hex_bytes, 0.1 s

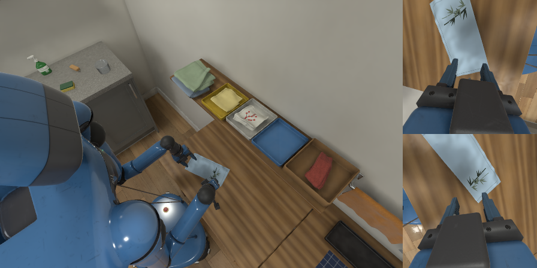R -39 1059 351, 7 86 51, 80 -35 48, 56. L -158 1062 491, 40 91 -6, -81 32 -50, 55. Base. Camera 1138, -7 84 54, 100 9 0

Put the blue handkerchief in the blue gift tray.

8297F58138167E28836877EA7A08127798178876A8800800800
